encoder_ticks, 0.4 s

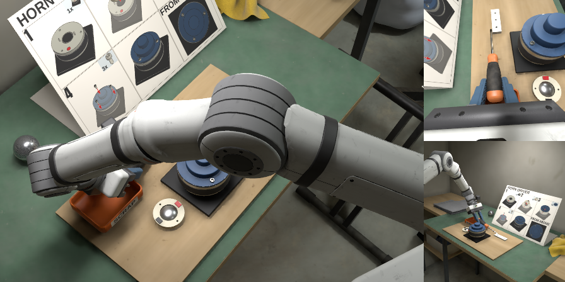R joints -49 67 67 -37 68 -45, 562 381 47, 25 -56 -79, -91 -42 0, 29. Torso joints 587. Camera 0 494 1014, 48 -24 -84, -45 -89 1
1495,2813,2815,1625,2820,1539,29,587

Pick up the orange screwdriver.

1515,2728,2886,1680,2768,1493,0,587
